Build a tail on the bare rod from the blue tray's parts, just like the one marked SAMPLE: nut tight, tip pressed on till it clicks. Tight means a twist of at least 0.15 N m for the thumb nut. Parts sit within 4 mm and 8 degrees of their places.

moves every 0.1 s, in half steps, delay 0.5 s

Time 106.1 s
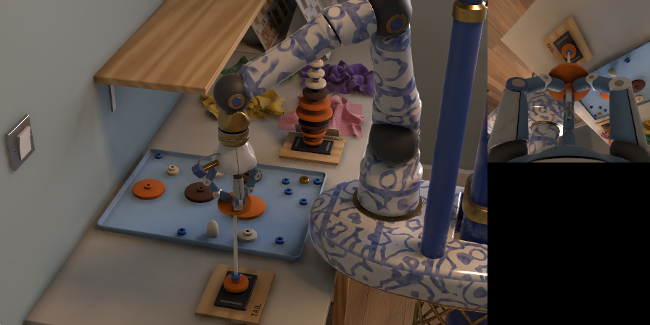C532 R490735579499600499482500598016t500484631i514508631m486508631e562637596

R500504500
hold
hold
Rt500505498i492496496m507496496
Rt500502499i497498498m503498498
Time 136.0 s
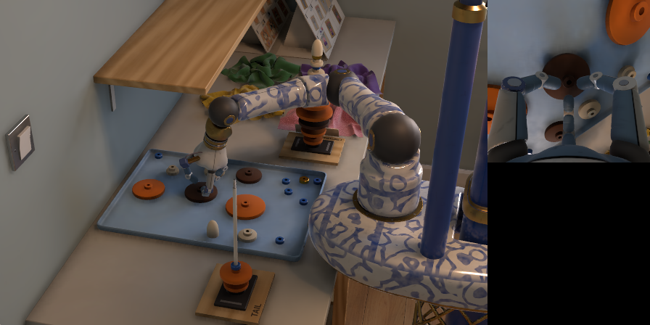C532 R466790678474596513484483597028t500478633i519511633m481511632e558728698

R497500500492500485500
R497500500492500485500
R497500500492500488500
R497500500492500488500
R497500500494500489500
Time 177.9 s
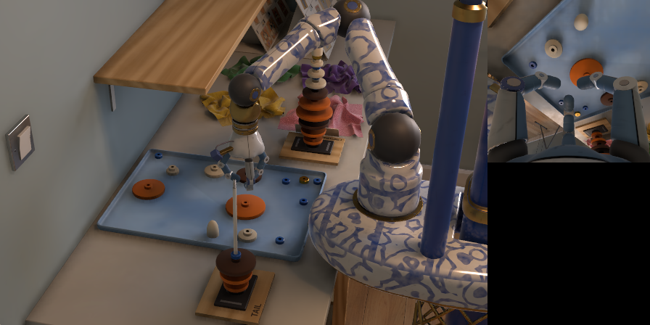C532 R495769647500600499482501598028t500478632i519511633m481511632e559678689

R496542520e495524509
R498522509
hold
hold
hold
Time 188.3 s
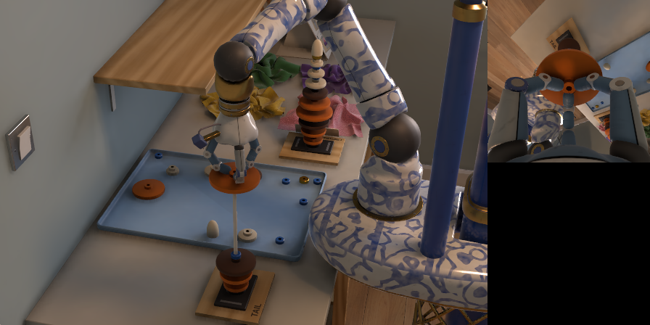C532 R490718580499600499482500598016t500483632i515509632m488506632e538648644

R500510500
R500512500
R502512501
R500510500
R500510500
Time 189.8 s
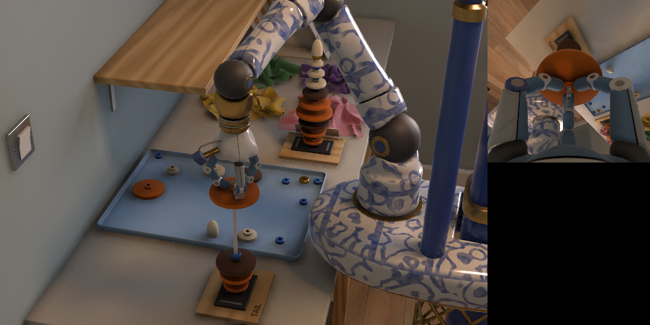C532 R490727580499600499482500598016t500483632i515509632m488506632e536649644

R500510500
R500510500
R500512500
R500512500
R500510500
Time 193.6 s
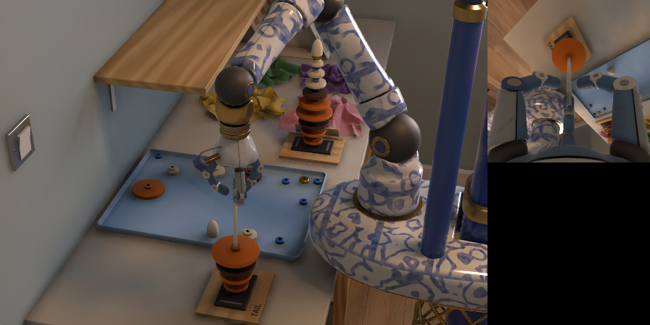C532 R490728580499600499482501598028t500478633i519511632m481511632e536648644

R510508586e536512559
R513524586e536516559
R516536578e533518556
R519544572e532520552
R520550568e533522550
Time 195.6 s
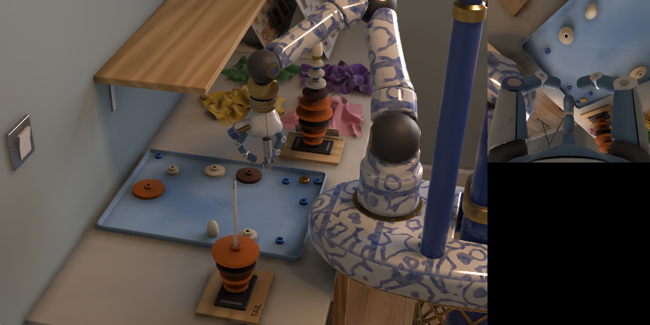C532 R506751644499600499482501598028t500478633i519511632m481511632e572666683

R519552572e532532515
R519556572e532534515
R523558571e533536513
R529554570e535534509
R529550570e534532506
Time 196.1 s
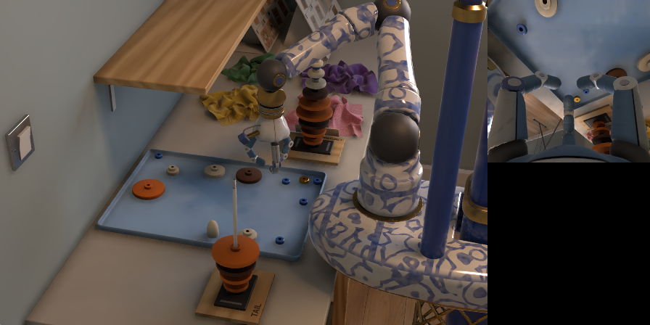C532 R512767663499600499481501598028t500478633i519511632m481511632e584677690

R529550568e532532506
R528552562e526532507
R521546540e516526506
R511538521e506520505
R503520505e500510503
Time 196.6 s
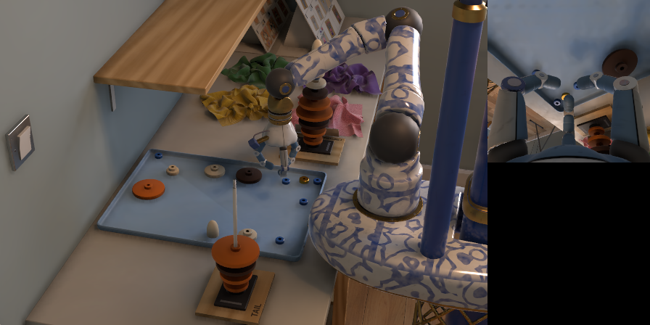C532 R517780680499600499482501598028t500478633i519511632m481511632e591684693

R502506501
hold
hold
R498500499
R498502496
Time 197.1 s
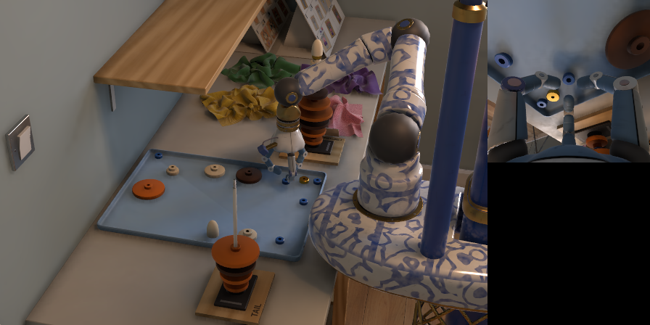C532 R522792691499600499482501598028t500478633i519511632m481511632e597692695

R497506495
R497508495
R498508493
R500508494
R500508497
R498508499
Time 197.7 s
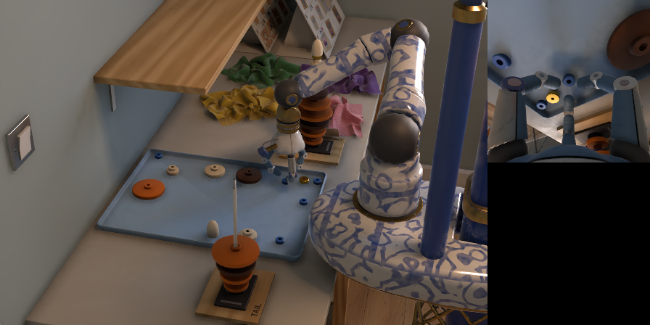C532 R522793691499600499482500598028t500478633i519511632m481511632e596693695

R498508499
R498508499
R500506500
R500506500
R501506498
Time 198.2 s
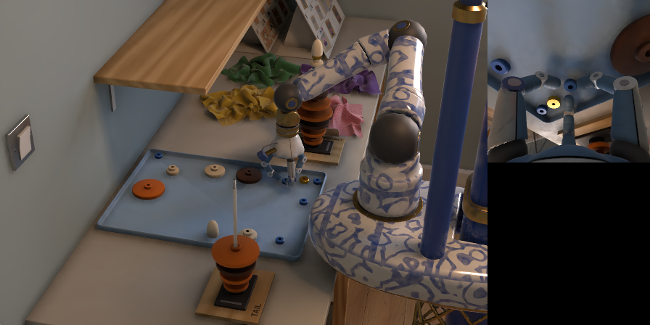C532 R522795690499600499482501598028t500478633i519511632m481511632e595694695

R501506498
R503506500
R501506498
R500500500
Rm499500501
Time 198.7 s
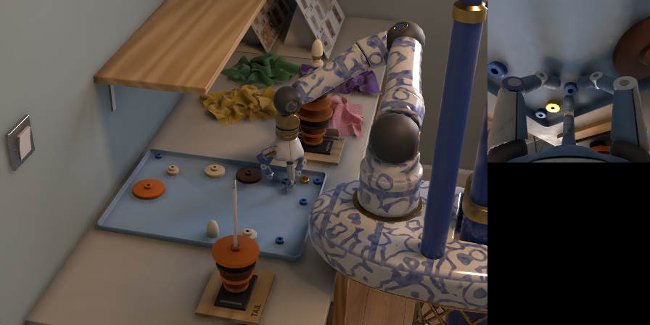C532 R522797690499600499482501598028t500478633i519511632m481511632e595695696

hold
Rt500499500
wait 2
Rt500501500i499499500m501500500
Rt500505500i496498500m504498500
hold
Rt500504500i496498500m504498500
Rt500504500i501500500m499500500
Ri501501500m499501500
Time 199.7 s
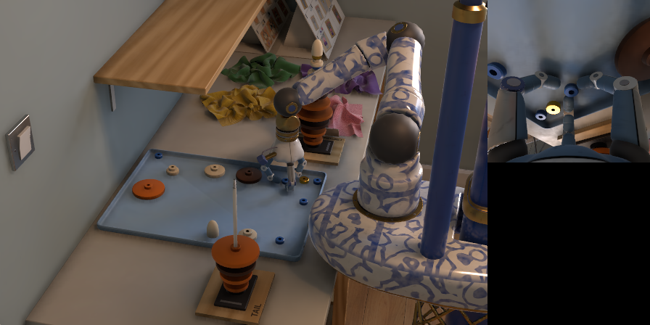C532 R522797690499600499482500598028t500478632i519511632m481511632e594695696

Rt500504500
Rt500504500
Rt500504500
Rt500504500
R502502501t500504500
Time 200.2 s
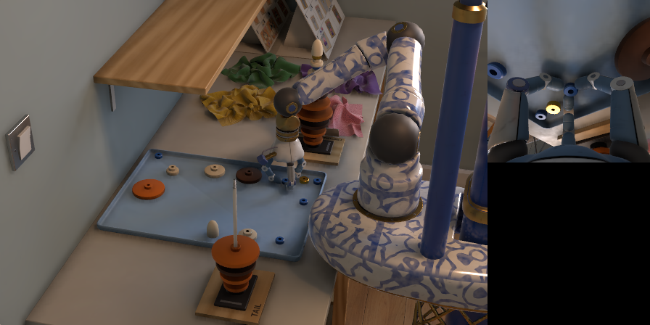C532 R522797690499600499482500598021t500484633i517509633m483509633e594695696

Rt500504500
R500500500t500504500
Rt500504500
Rt500500499i498499499m502499499
Rt500501498i494497497m506497497
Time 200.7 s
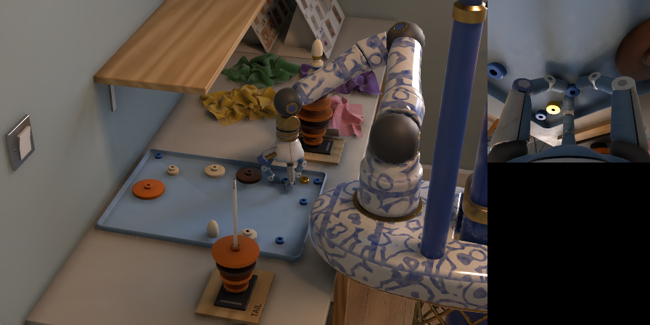C532 R522797690499600499482500598018t500490633i518510632m482510633e594695696

Rt500503496i492495495m509495495
hold
hold
R500494500i492498496
R498488499t500502499
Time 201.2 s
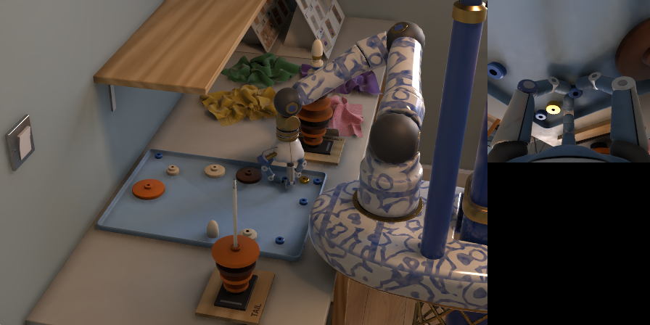C532 R522797690499600499482500598014t500494632i517510632m483510632e594695696

R500482497m506499497
R501478498
R501472498
R498472499
R498480499
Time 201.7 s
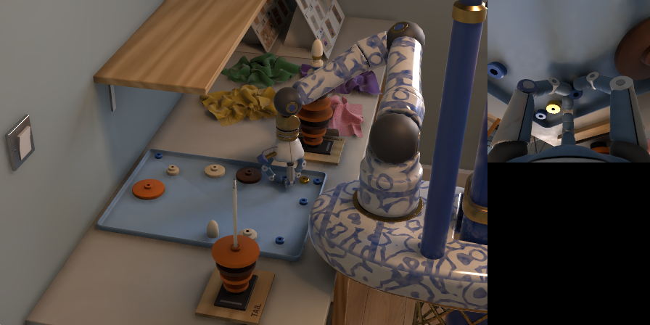C532 R522797690499600499482500598010t500495630i516508631m485507631e594695696

hold
hold
hold
R500502500i492498496
R501508498
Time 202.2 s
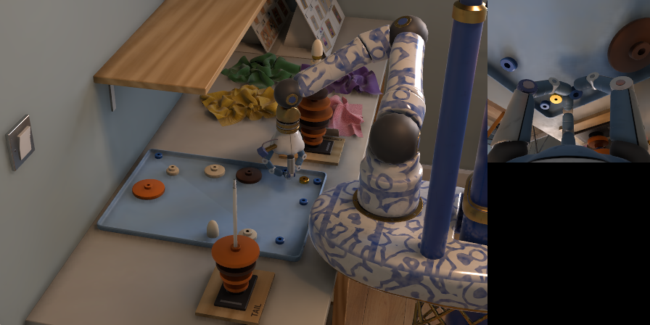C532 R522790689499600500481500598010t500496630i516508631m485507631e595690694

R500510497m506500498e502512504
R500510497m506500497
R501512498
R501512498i492498495
R501512498
R500512500
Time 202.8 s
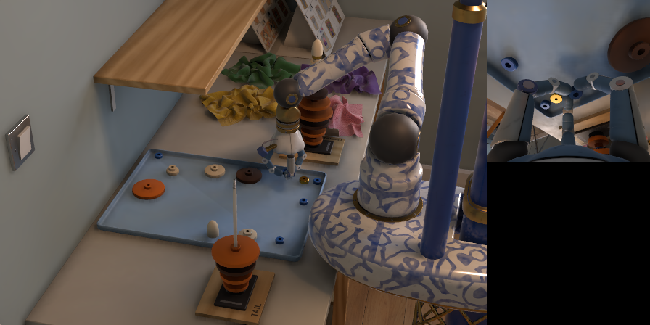C532 R522791689499600499482501598010t500496630i516508632m485507631e595691695

R499512502
R499510502
R499508502m507500497
R498506499
R498506499
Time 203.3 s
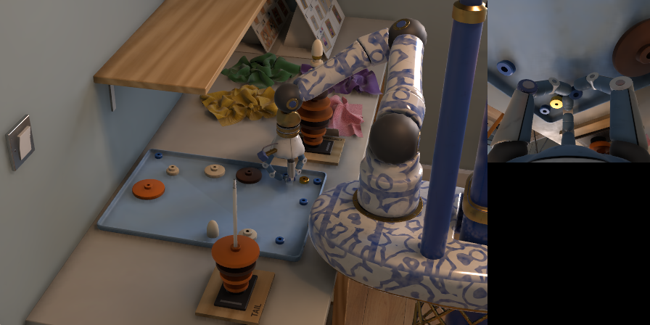C532 R522795689499600499482501598010t500496630i516508631m485507631e595693695

R498508499t500500501
R501508498
R501508498
R501508498t500504498i497498499m504497499
R500498500
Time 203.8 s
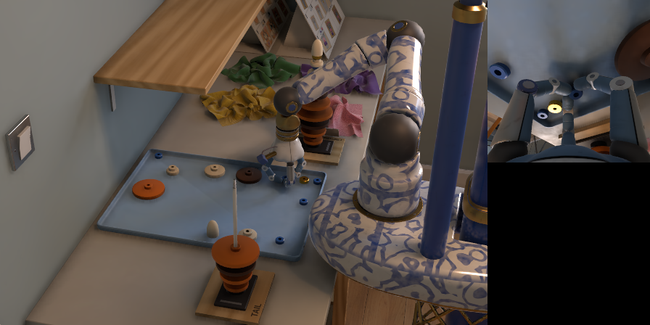C532 R522797689499600499482501598010t500496630i516508631m485508631e594694696

R499498502
Rt500504499i498497500m502497499
Ri497497499
Ri497497499
Rt500504498m503496499
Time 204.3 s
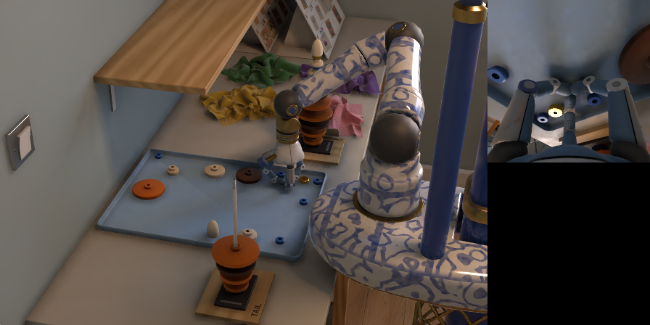C532 R522798688499600499482500598001t500497630i509506628m491507629e594695696

Rt500503498m502497499
R500502500t500494501i503501501m497500501
Rt500483502i510505503m490504502
Rt500479503i513507503m486506502
Rt500479502m488506502
Rt500483502i509505502m490505502
Rt500487502i507503502m493504502
Rt500488503i504502502m496503502
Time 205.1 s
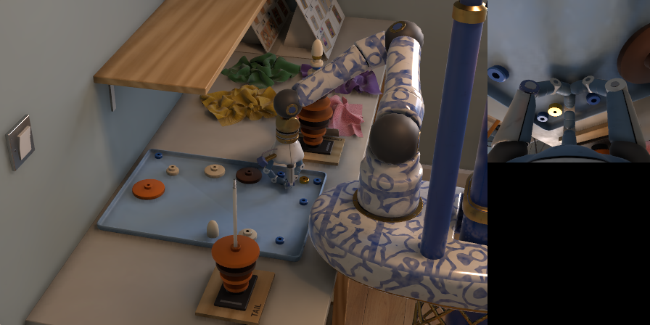C532 R522798688499600499482500598001t500497631i509506629m491506630e593694696

Rt500496502i498498499m503499499
Rt500502501i493496497m508496497
Rt500505500i491495496m510495496
Rt500505500m507496497
Rt500504501i505503503m495503503
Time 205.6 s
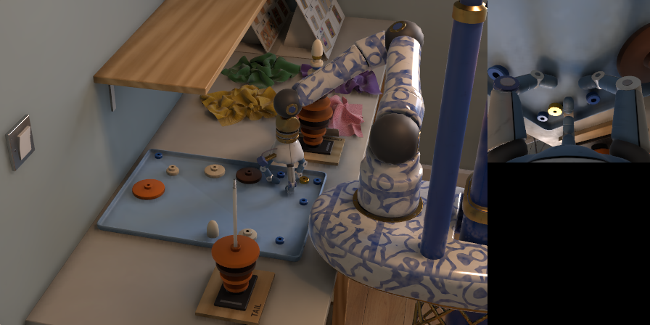C532 R522798688499600499482500598037t500472632i522513632m477513632e593694696

hold
Rt500502502
R502500501
Ri503502501m497501501
Ri502501501m498501501
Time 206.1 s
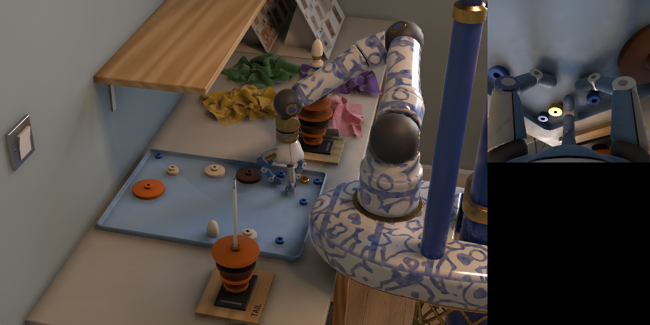C532 R522798688499600499482501598026t500472631i515509629m485509629e593694696

Ri502501501
Rt500499501
Rm498501501
R500500500t500503501i497498501m503498501
R500496500t500502499i497498499m503498499
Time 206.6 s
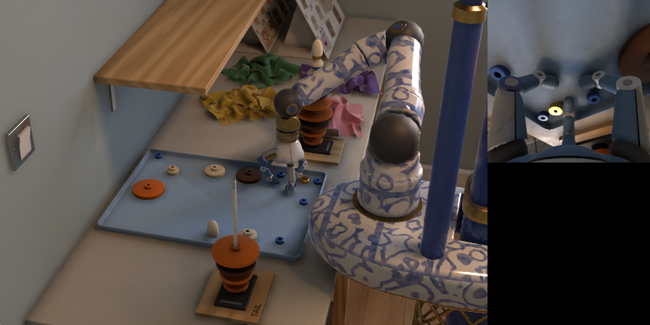C532 R522797688499600499482501598035t500475633i522513632m478513632e594694696

R500490500t500505498i494497497m506496497
R500480500t500507496i492495495m509495495
R499476502m507496496
R500504500t500497501i502501502m498501502
Rt500498502i501501502m499501502
Rt500501500i498499500m502499500
Rt500505498i494497497m505497497
Rt500504498
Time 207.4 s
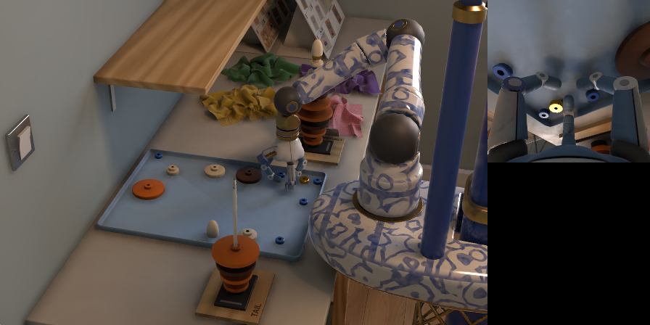C532 R522795688499600499482500598023t500480631i517510630m483510630e594692695

Rt500495502i506504503m494504503
R500494500t500493503m492505504
R499488502
R496484505
R492484509
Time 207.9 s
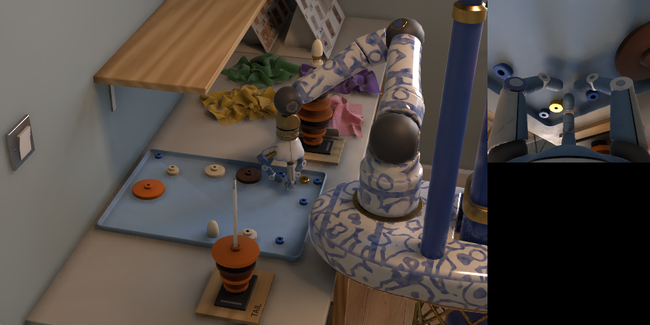C532 R522796688499600499482500598016t500483630i514508629m487508629e594692695

R485490517e496504502
R482496521e490512505
R479500524
R479500521
R483500517
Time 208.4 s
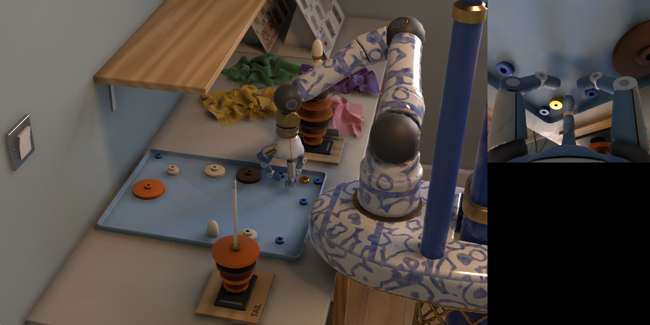C532 R522794689499600499482500598029t500477633i519511632m481511632e594691695

R488498511
R493498505
hold
R500500500
hold
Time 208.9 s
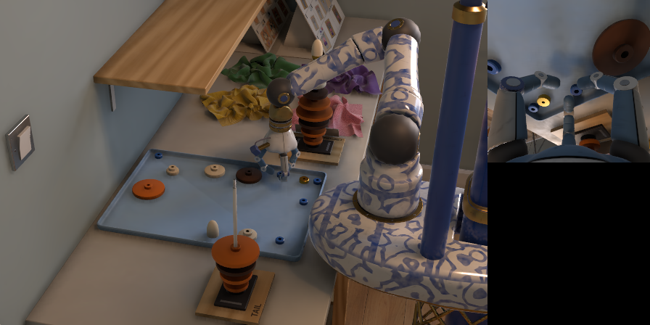C532 R517792694499600499482501598030t500477633i519511632m480512632e591693696

hold
R498502499
R498506499
R498508499
R500506500
R500506500
R500506500
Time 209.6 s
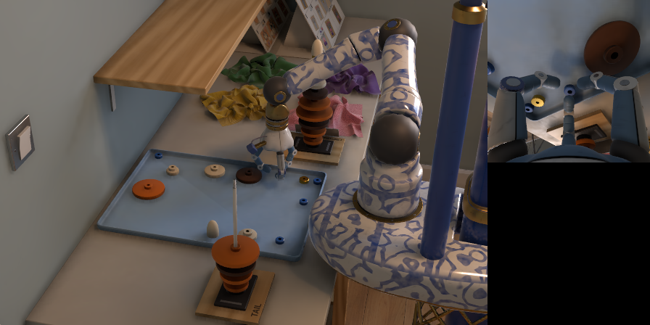C532 R515792695499600499482500598030t500477633i519511632m480512632e589693696

R500506500
R500506500
R500504500
R500504500
R500500500
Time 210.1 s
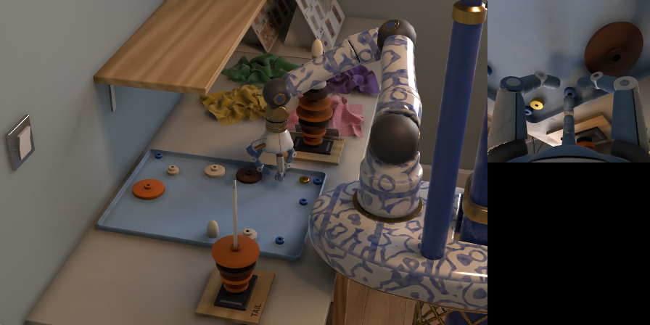C532 R515794695499600499482501598030t500477633i519511632m480512632e589694697

hold
Rm499500502
hold
hold
R500500500
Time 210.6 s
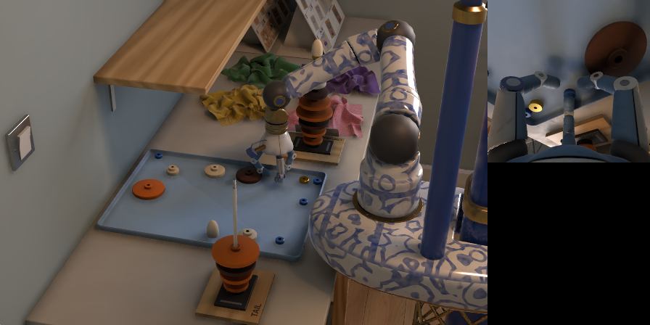C532 R515795695499600499482500598029t500477633i519511632m481511631e588694697

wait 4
Rm498501501
hold
R500502497
R500502494
R499500489
R500500484
R500502482
R500502482
R500502479
R500500479m499500502
